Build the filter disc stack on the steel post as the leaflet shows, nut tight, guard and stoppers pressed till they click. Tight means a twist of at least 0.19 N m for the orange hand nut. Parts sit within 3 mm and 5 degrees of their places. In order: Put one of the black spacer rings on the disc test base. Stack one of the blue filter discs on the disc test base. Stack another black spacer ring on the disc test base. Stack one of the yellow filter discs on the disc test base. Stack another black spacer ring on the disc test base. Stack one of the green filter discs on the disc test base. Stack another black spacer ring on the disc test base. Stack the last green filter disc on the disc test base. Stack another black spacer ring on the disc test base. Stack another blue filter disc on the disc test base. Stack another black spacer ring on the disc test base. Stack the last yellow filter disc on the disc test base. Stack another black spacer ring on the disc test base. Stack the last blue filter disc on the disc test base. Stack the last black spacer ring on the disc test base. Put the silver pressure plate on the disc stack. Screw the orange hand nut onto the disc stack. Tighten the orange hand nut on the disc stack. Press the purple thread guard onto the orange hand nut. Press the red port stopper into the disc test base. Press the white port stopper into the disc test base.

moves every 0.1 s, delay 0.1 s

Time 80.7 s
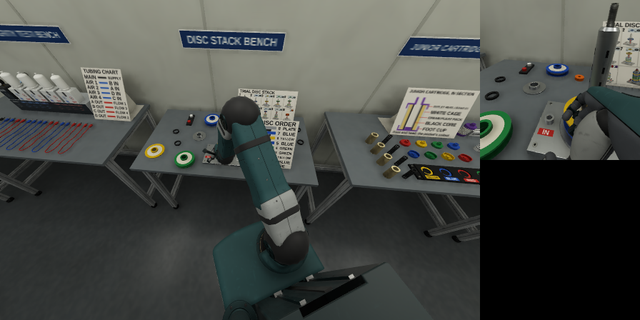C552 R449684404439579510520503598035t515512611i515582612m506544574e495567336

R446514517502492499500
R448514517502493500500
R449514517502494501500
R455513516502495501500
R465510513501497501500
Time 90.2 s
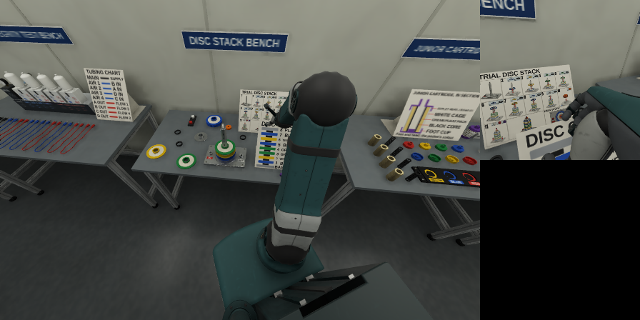C552 R540637425458579545573500568037t515511612i515582614m506544574e534540314

B555501524
R499500500 B561501526
B563502527
B563502528
B557501524
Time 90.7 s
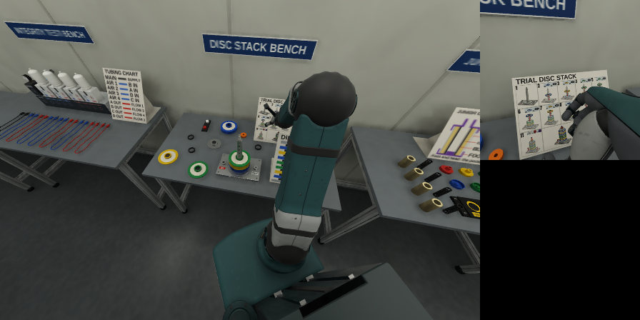C552 R540638424458579545573500569037t515511612i515582614m506544574e536540310

B549501519
R501499499 B538501516
R501499499 B525500511
B511500503
hold
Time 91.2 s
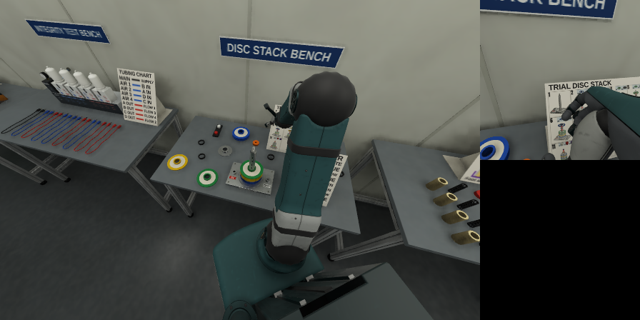C552 R540638424458579545573500568037t515511612i515582614m506544574e535540313

hold
hold
hold
hold
hold
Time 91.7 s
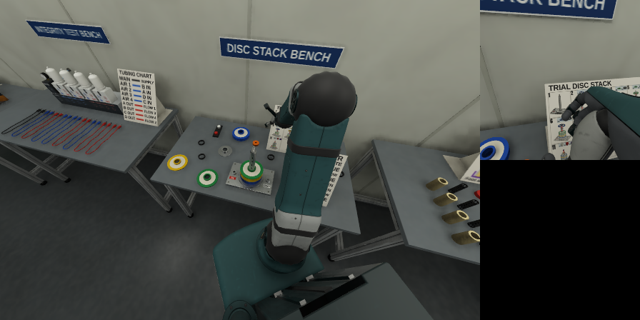C552 R540638425458579545573500568037t515511612i515582614m506544574e534540313

R503518499
R505538499t500501499i500499499
R508551498501501499500
R509555497t500501500i500499500
R510556497501502500500t500500499i500500499
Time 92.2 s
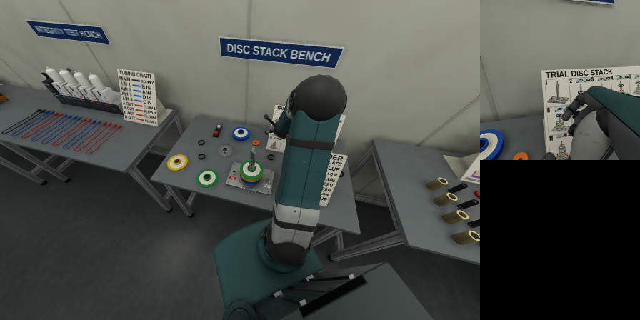C552 R542653424459579546573499568035t515512612i515581613m506544574e536545321

R510557498501502500500
R510557499500502500500
R510556499498501499500
R511557498498502500500
R512555497499503501500
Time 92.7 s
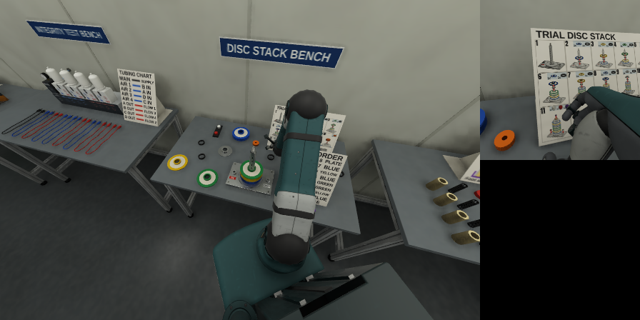C552 R548686423461580546576499566035t515512611i515581612m506544574e542566343

R511548497500503501500
R510538497501503501500
R507521497
R503507499
R501500500
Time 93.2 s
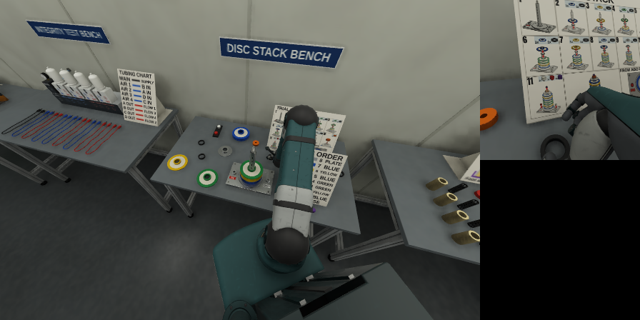C552 R551702422461579548578500563035t515512611i515581612m506544574e545579350

hold
R501502500
R500511501
R499520501
R498523502
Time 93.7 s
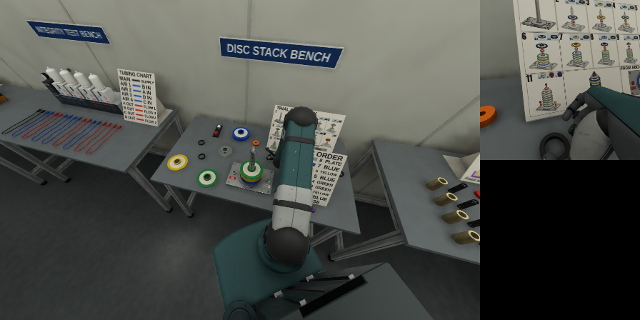C552 R551707423461579548578500563035t515512611i515581612m506544574e546583352

R498520502t500502499i500499499
R499513502t500504500i500497500m500500499
R500507501t501504496i501496496m500499500
R500504500t500502500i500498500
R500504499500500500500t500504500i500496500m500500498
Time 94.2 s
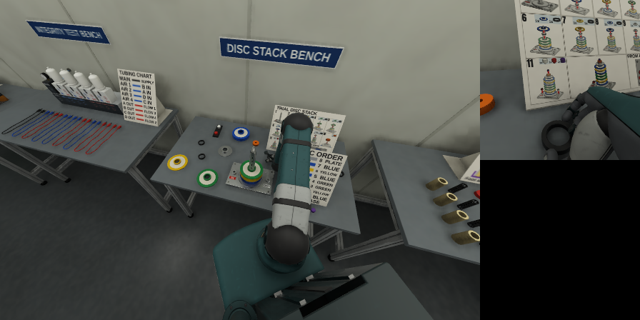C552 R551713423461579548578500563029t516516608i516578609m506543574e546589354

Rt500507499i501493498m500500497
Rm500500497
Rm500500497
Rt500508497i501494497m500500497
R500499500m500500497
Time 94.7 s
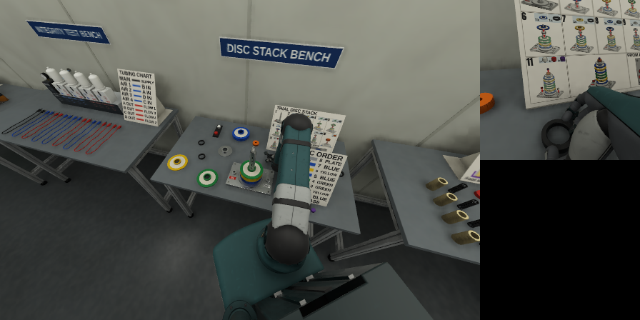C552 R551713423461579548578500563025t517518608i517575608m506543569e546589354

R500489500t499509497i501493498m500500497
R498475500500499499500
R493460501m500500497
R489451502500498500500
R486447502500497500500
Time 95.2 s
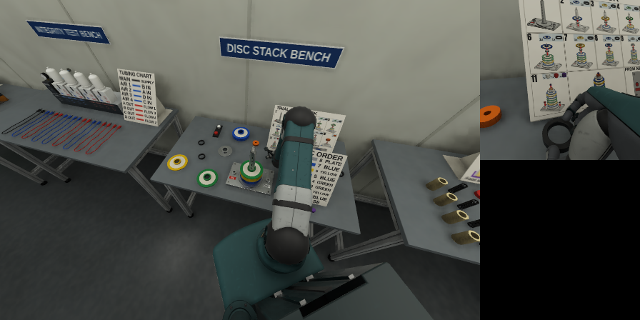C552 R549698423461579548577500564025t516519607i517575608m506543565e544576349

R485447502500497500500m500501498
R484447502500497500500
R484446502499497500500
R484447502499497500500
R484446502500497500500
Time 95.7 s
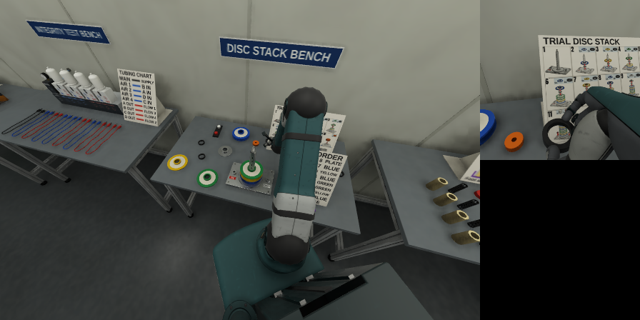C552 R541671424458579545573500568025t516519607i517575608m506544563e538555334

R485446503500497500500
R485448502500497500500
R486454502
R489465502500498501500
R493480502
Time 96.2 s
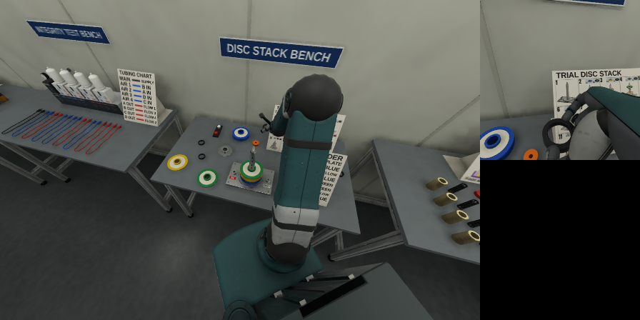C552 R535646425456579544570500571025t516519607i517575608m506544563e534543319

R497493501
hold
hold
B497500500
B486500500
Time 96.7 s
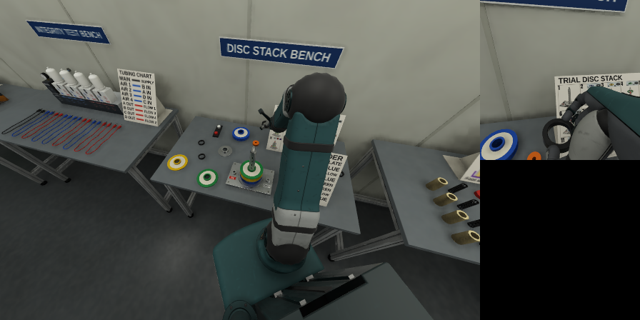C552 R534644425456579543570500571025t516519607i517575608m506544563e533542318

B471500500
B457500500
B446500500
B440500500
B439500500
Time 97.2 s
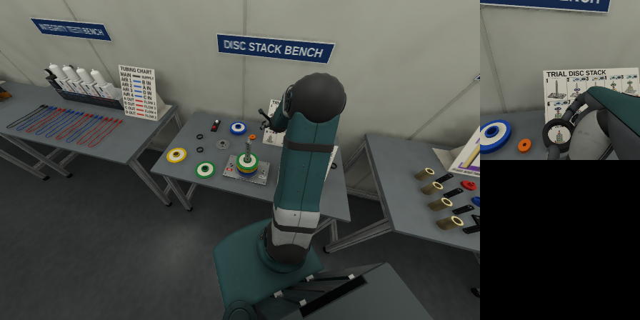C552 R534644425456579543570500571025t516519607i517575608m506544563e532542321

B443500500
B452500500
B464500500
B479500500
hold
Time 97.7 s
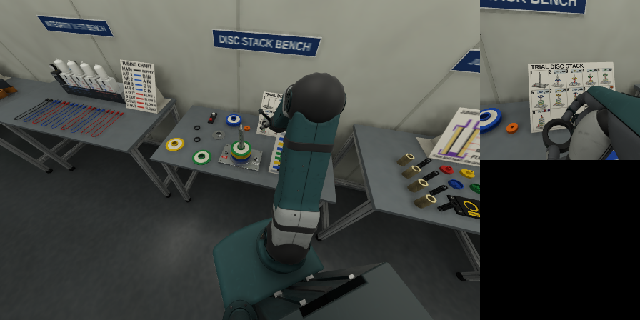C552 R533644426456578544570500571025t516519607i517575608m506544563e533542319

hold
hold
hold
hold
Rt501508497m500501500
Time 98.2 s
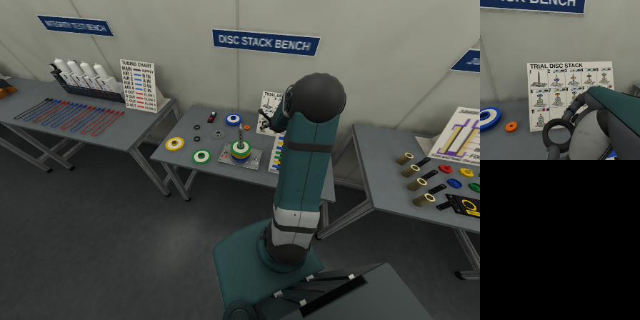C552 R534644425456579543570500571025t516519607i517575608m506544563e533542318

hold
hold
R483494500500497500500
R466489501500493500500
R455484500500491500500
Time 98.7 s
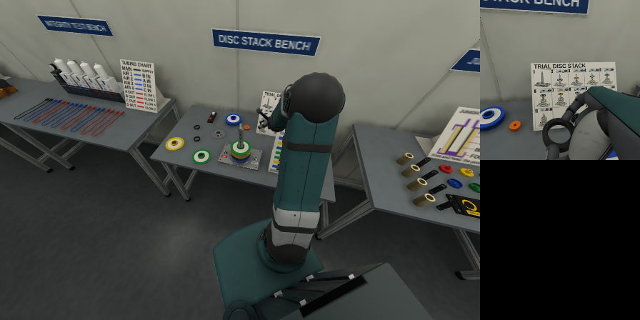C552 R529643425454579542568500574026t517519607i517575608m506545563e532542317

R450482500500491500500
R447485499500490500500
R448492498500490500500
R459508497500492500500
R473523498500495500500
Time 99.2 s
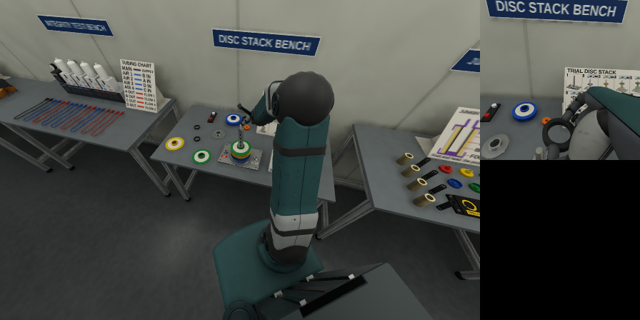C552 R503638424448579533553499585026t517519607i517575608m506545563e525541315

R486529499
R493529499
R498524499
R500521500
R500525501
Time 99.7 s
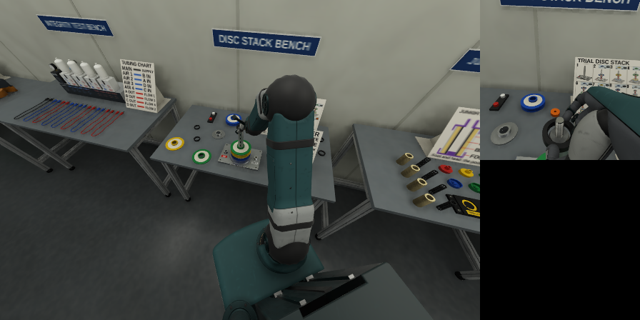C552 R499651424447579532552500586025t517519607i517575608m506545563e523546323

R500534500
R500544500500500500500
R500551500
R501551500
R501546500
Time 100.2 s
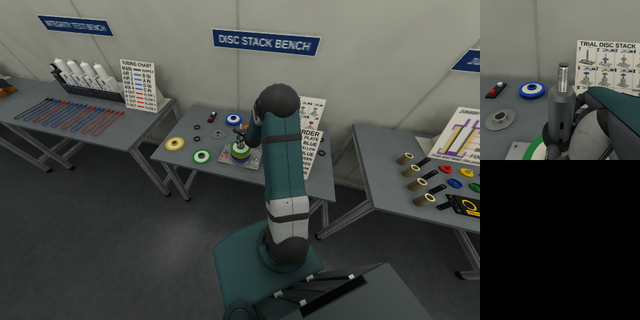C552 R499674424447579532551500586025t517519607i516575608m506545563e520558337

R501535500
R501523500
R501511500
hold
R500500500
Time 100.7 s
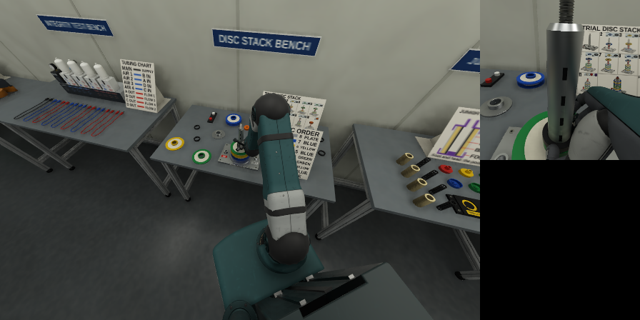C552 R499685424447579532552500586025t517519607i516575608m506545563e520566343

hold
Rt500506499i501494499
R500499500t500502500i500498500
R500498500t500499500i500501500
R500497500t499497501i500503500
